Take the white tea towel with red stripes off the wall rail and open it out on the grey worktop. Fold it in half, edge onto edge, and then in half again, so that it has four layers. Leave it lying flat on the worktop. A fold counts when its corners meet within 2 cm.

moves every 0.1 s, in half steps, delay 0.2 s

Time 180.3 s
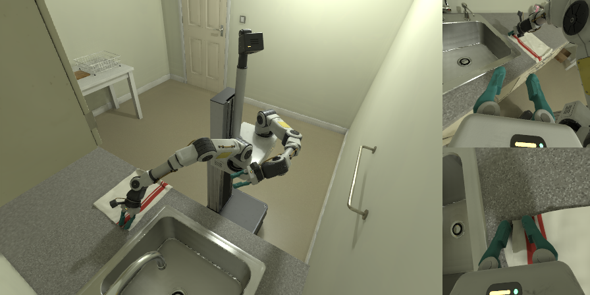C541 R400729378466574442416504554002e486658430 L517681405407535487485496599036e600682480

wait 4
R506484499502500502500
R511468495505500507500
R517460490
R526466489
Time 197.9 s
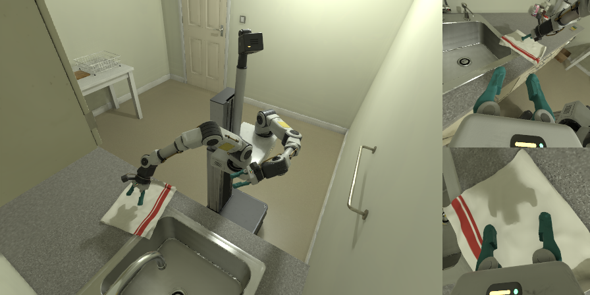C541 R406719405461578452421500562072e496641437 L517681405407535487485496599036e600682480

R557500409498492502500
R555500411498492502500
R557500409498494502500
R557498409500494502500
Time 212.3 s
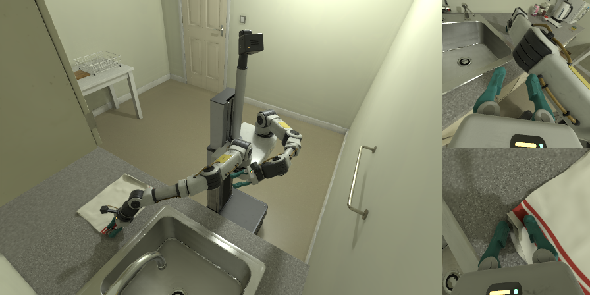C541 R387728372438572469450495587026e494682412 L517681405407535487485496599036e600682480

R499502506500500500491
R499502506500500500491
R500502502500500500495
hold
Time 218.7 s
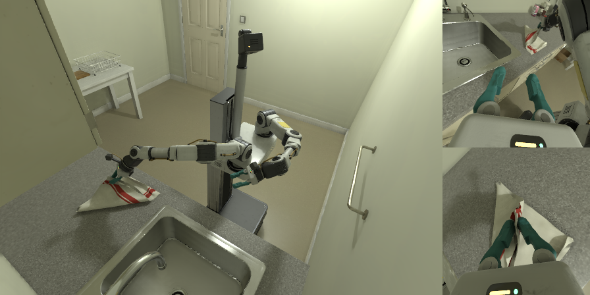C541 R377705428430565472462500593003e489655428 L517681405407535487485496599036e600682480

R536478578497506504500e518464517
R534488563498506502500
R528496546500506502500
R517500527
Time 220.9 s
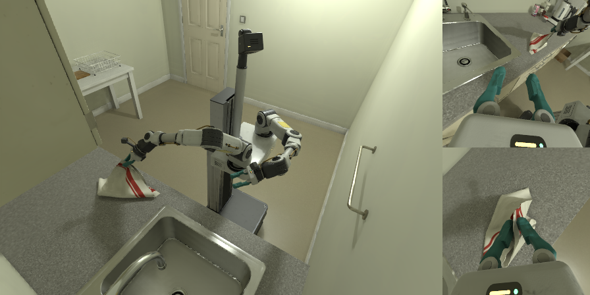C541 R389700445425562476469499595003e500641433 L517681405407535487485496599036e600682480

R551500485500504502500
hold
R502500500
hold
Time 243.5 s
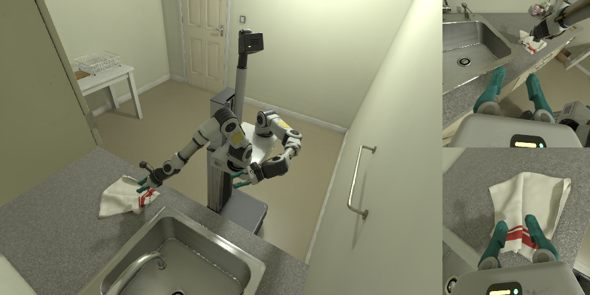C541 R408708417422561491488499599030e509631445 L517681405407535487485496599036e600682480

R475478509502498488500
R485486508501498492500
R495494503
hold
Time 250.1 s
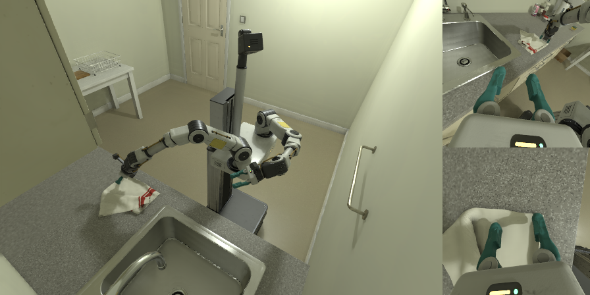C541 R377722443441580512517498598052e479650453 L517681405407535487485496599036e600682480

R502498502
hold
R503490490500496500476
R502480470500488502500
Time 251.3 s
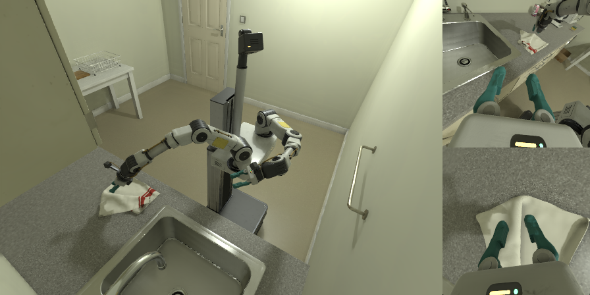C541 R377714416435575489483499599028e479651449 L517681405407535487485496599036e600682480

R495534423497476506500
R496534443497484504500
R496524467497490504500
R500510488
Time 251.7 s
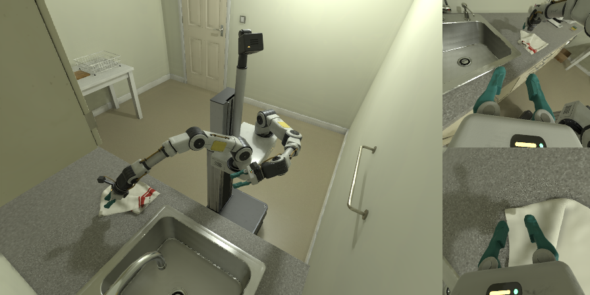C541 R375720398435572476465500594028e475659446 L517681405407535487485496599036e600682480

R502500498500498502500
hold
hold
R502498502
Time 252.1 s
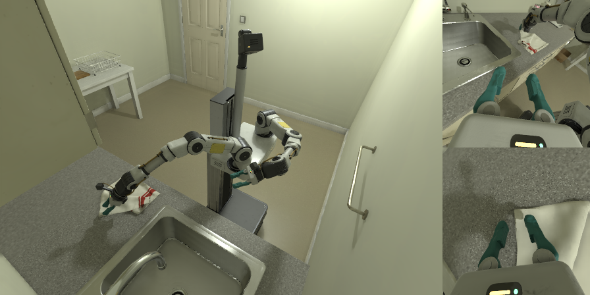C541 R375722395434571474463500593028e475661445 L517681405407535487485496599036e600682480

hold
R496508501500506500500
R488526502500514500500
R486534500500516500500
R494530501e491530489
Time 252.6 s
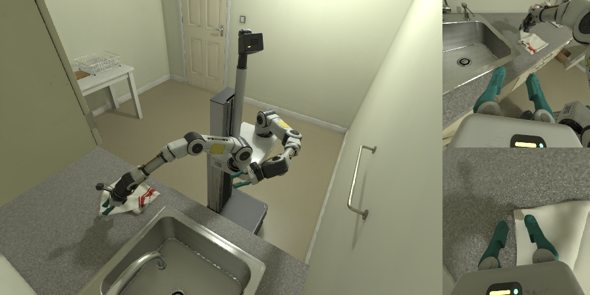C541 R373724395434571477466500594028e474664443 L517681405407535487485496599036e600682480

R500516500e494516499
R503504505
R504504503
hold
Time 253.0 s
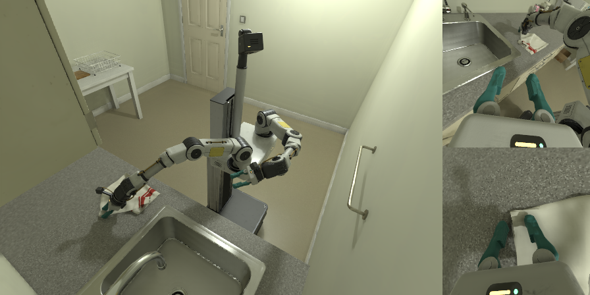C541 R372728395432571479470499595028e473667442 L517681405407535487485496599036e600682480

hold
R502504500500502498472
hold
hold
hold
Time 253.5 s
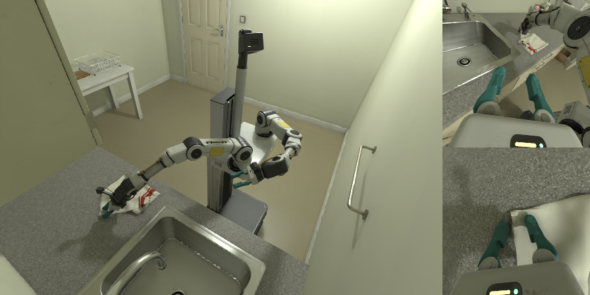C541 R372728395432571480471499596028e473668442 L517681405407535487485496599036e600682480

hold
hold
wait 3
R503486508
R502468514500502500500
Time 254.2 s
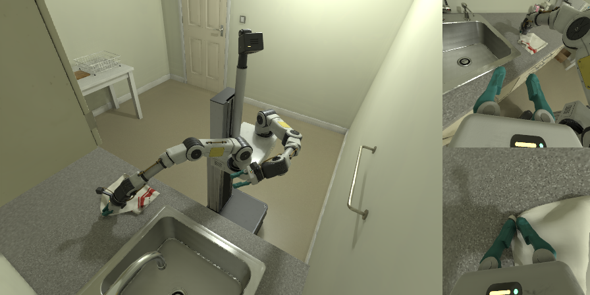C541 R372729395432571480471499596002e473668442 L517681405407535487485496599036e600682480

R501450524500504500500
R504442533500506500500
R504440541500506498500
R504442541500506498500
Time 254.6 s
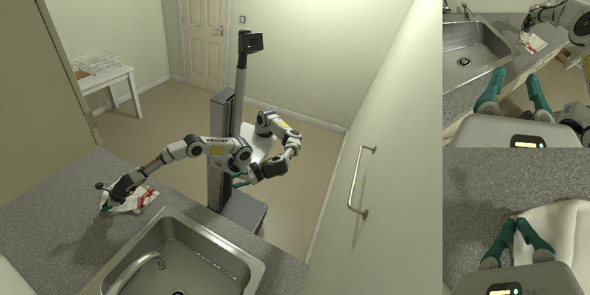C541 R372721399432571482474499596001e474662444 L517681405407535487485496599036e600682480

R503454535500506498500
R505466525
R504482515500502498500
hold
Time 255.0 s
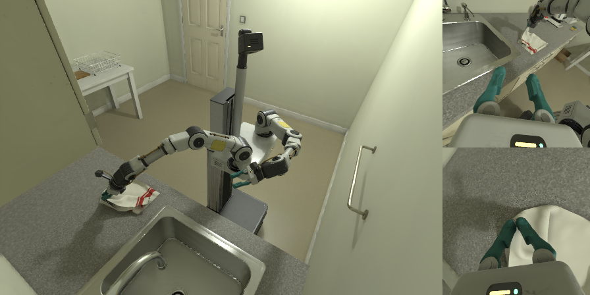C541 R373711406432572484477499597001e476655448 L517681405407535487485496599036e600682480

hold
hold
hold
hold
hold
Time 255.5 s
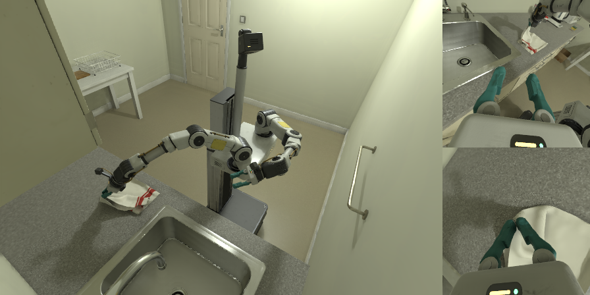C541 R373711407433572485478500597002e476655449 L517681405407535487485496599036e600682480

R504498501
hold
hold
hold
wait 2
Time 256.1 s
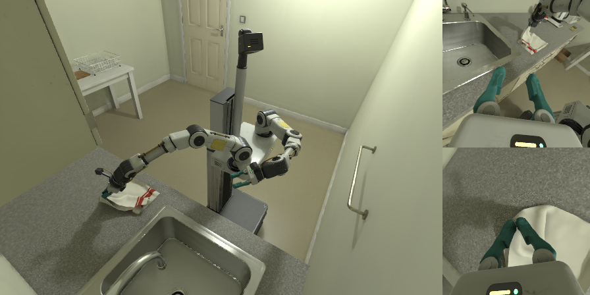C541 R373711407433572485478500597002e477655449 L517681405407535487485496599036e600682480

hold
hold
hold
hold
hold
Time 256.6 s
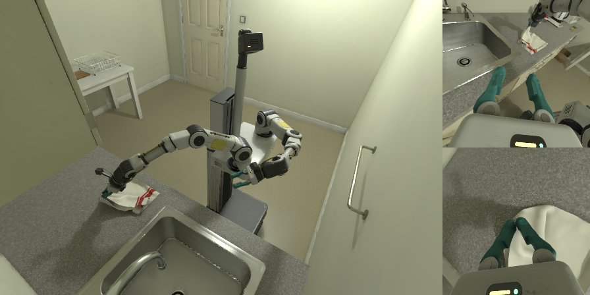C541 R373711407433572485478500597001e477655449 L517681405407535487485496599036e600682480

hold
hold
hold
hold
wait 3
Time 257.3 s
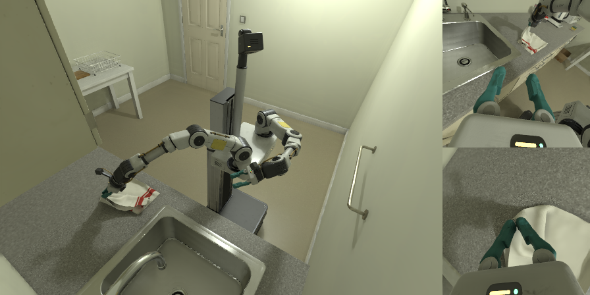C541 R373711407433572485478499597002e477655449 L517681405407535487485496599036e600682480

hold
hold
hold
hold
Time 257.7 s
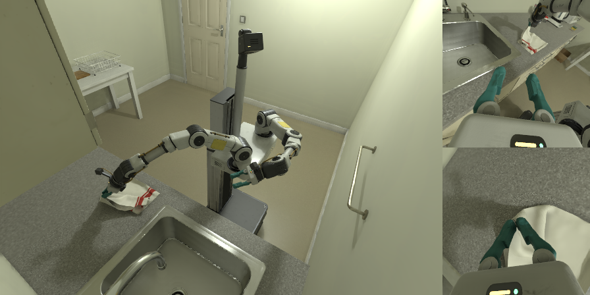C541 R373711407433572485478500597002e477655449 L517681405407535487485496599036e600682480

hold
hold
hold
hold
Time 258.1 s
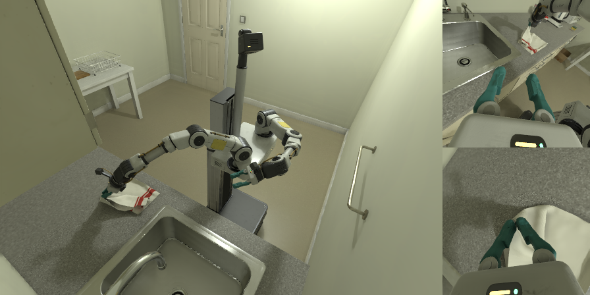C541 R373711407433572485478500597002e477655449 L517681405407535487485496599036e600682480

hold
hold
hold
hold
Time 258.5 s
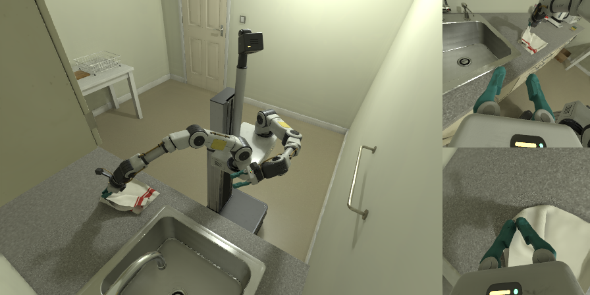C541 R373711407433572485478499597002e477655449 L517681405407535487485496599036e600682480

hold
hold
hold
hold
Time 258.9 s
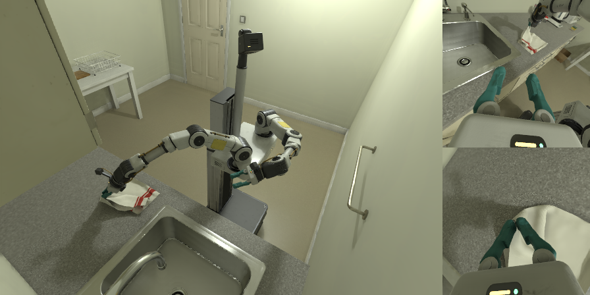C541 R373711407433572485478499597002e477655449 L517681405407535487485496599036e600682480

hold
hold
hold
hold
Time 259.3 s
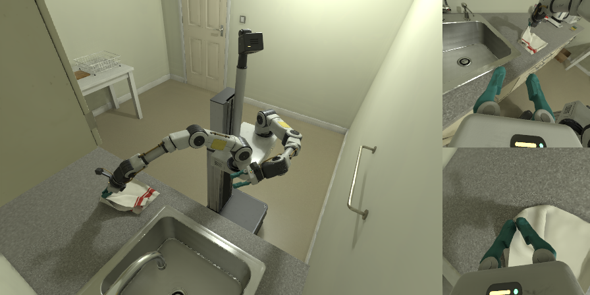C541 R373711407433572485478500597002e477655449 L517681405407535487485496599036e600682480

hold
hold
hold
hold
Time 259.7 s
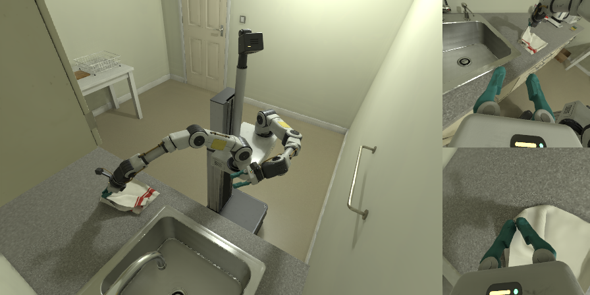C541 R373711407433572485478500597002e477655449 L517681405407535487485496599036e600682480

R503486510500504500500
R503474521500506500500
R504462533500508500500
R504458541498512500500
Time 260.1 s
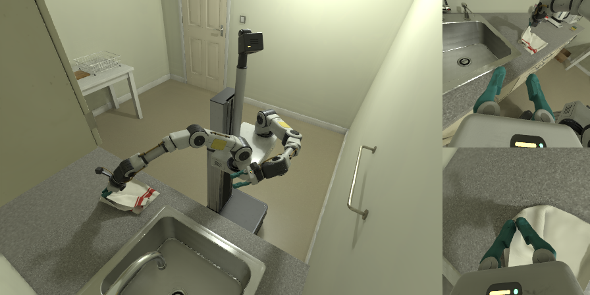C541 R373708408432572486480499598002e477653449 L517681405407535487485496599036e600682480

R505462549496518499500
R505470553494522499500
R506478557492524501500
R508484558490524501500
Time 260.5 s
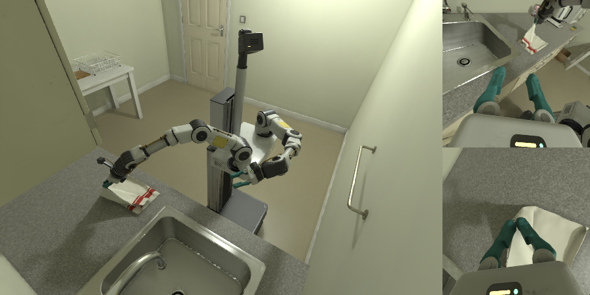C541 R374701417431572492491502600002e480648452 L517681405407535487485496599036e600682480

R509488550490522499500
R507492537492516497500
R503494519496508499500
hold
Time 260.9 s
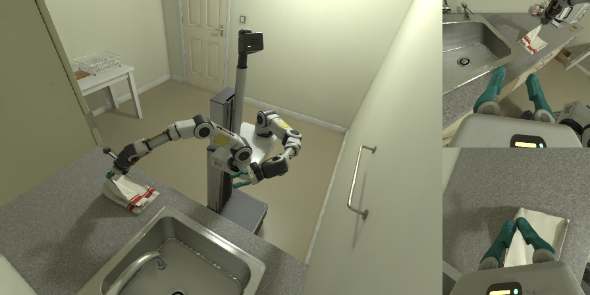C541 R375699427431572497505509599002e483644454 L517681405407535487485496599036e600682480

R502498502
hold
hold
hold
hold
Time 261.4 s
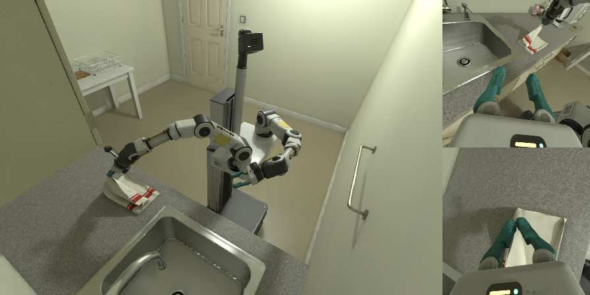C541 R375699428430572498506509599002e484644454 L517681405407535487485496599036e600682480

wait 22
R506502515496506499500
R508508529494512499500
R510516544490516501500
R511520552488520500500
R513526554486522500500
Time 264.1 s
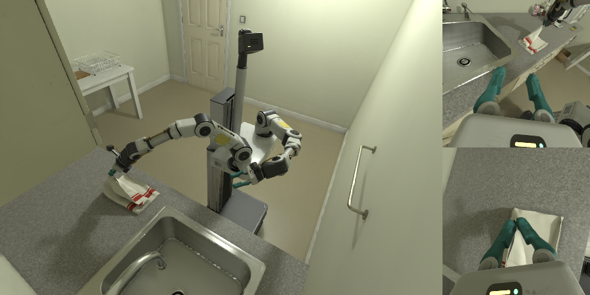C541 R376701433430572499513513598002e485643454 L517681405407535487485496599036e600682480

R513530552486522498500
R514536548486524498500
R514538544484524498500
R511532536486520498500
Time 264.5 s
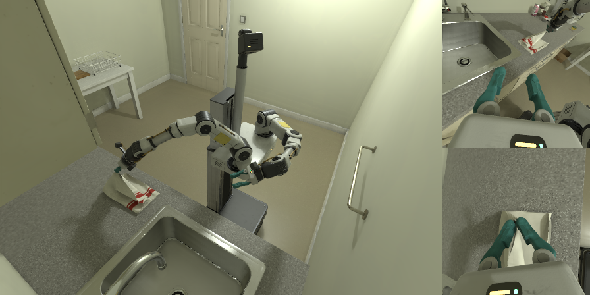C541 R378707443431572503528523593002e486641455 L517681405407535487485496599036e600682480

R508522527490514499500
R506512515496508499500
hold
hold
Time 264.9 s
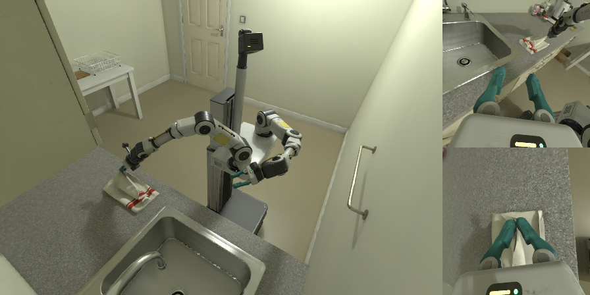C541 R379713449432573505538529588002e485642456 L517681405407535487485496599036e600682480

hold
hold
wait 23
R503504505494506501500
R503512508488514500500
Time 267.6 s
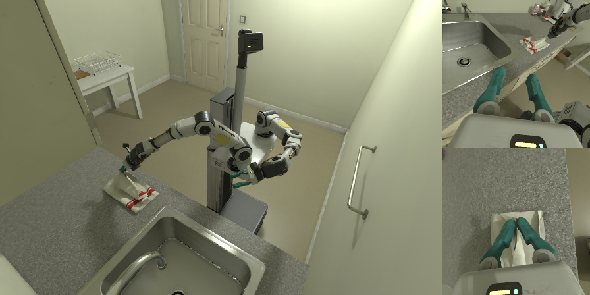C541 R379713449432573505538529588002e485642455 L517681405407535487485496599036e600682480

R504522513482522500500
R504526513480526501500
R506530515478528501500
R506530513478526501500
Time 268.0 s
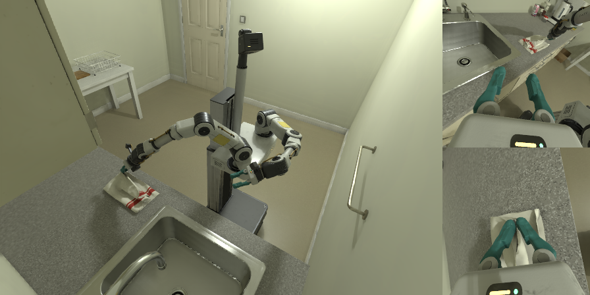C541 R379717451433574506550539578002e484643454 L517681405407535487485496599036e600682480

R504524513482522501500
R503518508486516502500
R503510505
hold
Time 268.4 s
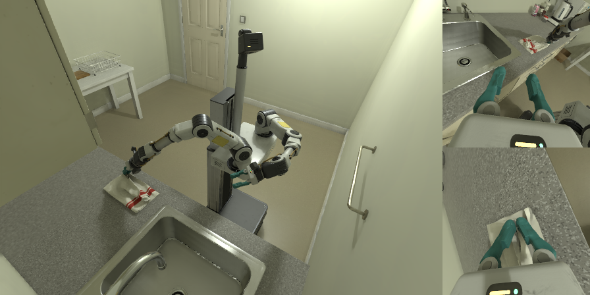C541 R380723453433574507560548563002e483645454 L517681405407535487485496599036e600682480

hold
hold
hold
hold
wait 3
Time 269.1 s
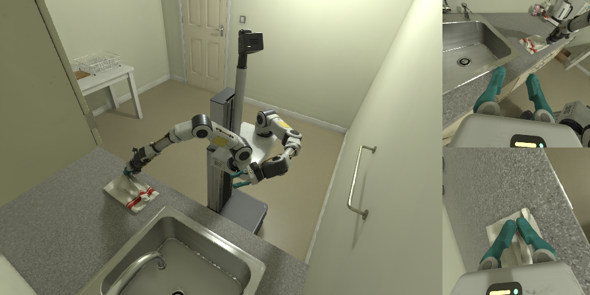C541 R380723453433574507561549562002e483645454 L517681405407535487485496599036e600682480

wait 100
R502498502500502500520
hold
hold
hold
hold
hold
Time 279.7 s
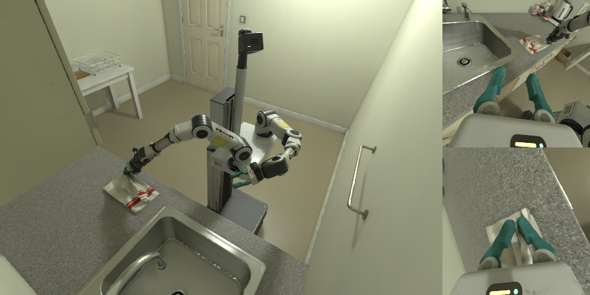C541 R380723453433574507561549562021e483645454 L517681405407535487485496599036e600682480

hold
hold
hold
hold
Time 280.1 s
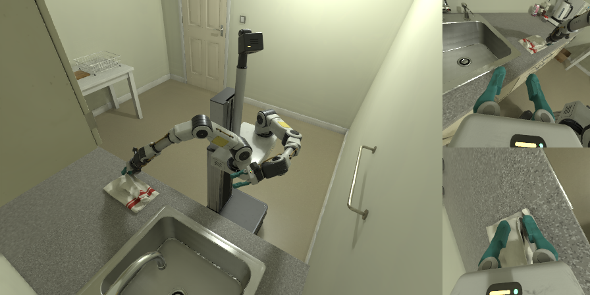C541 R380723453433574507561549562022e482645454 L517681405407535487485496599036e600682480

R502496500
R506480499502498500500
R511462495504496499500
R518450488510490497500
R523450479519484497500e525476506
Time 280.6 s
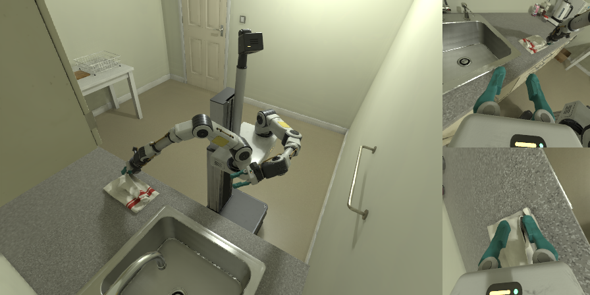C541 R381720453433574508561548563022e484643454 L517681405407535487485496599036e600682480

R526456471523478495500e526478502
R528464470525474493500
R529470468525474493500
R527470467525474493500
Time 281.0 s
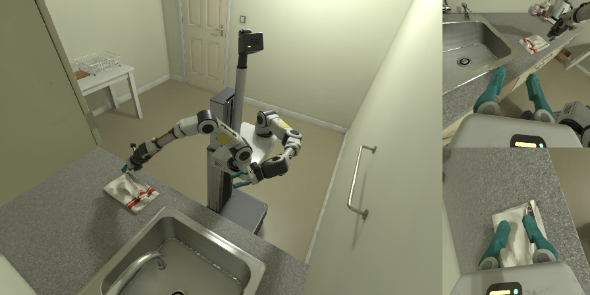C541 R386711447435575509552536578022e490638455 L517681405407535487485496599036e600682480

R527470467527474494500
R526472469525474493500
R522476475521478495500
R517482482515484496500
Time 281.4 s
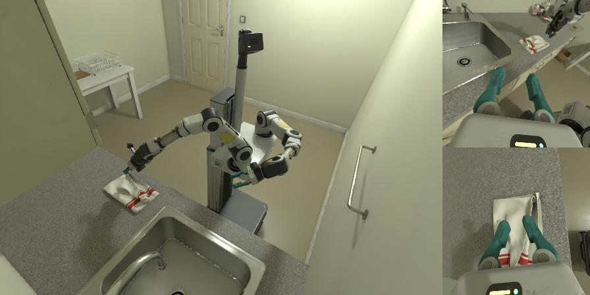C541 R391706441436576511537518591022e494635454 L517681405407535487485496599036e600682480

R510490489508490497500
hold
hold
hold
